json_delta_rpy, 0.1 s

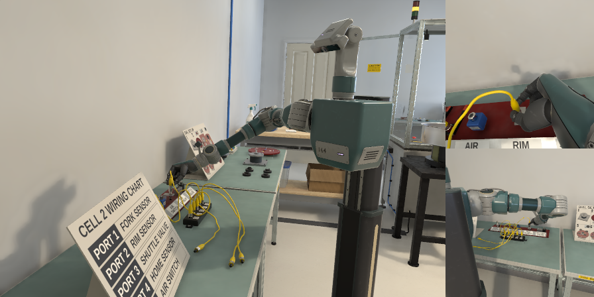R 387 -609 91, 66 34 -67, 49 -87 4, 4, tips 17 34 124, 16 61 126, 7 45 63, -10 43 56, -22 42 51. Base. Camera 1013 788 535, -53 -83 -18, -85 53 3

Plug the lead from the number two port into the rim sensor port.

{"arm": {"position": {"x": -0.8, "y": -0.8, "z": 1.0}, "grip": 0.07, "thumb": {"thumb_x": -0.4, "thumb_y": -1.2, "thumb_z": -0.1}, "index": {"index_x": -0.5, "index_y": 1.8, "index_z": 0.0}}}
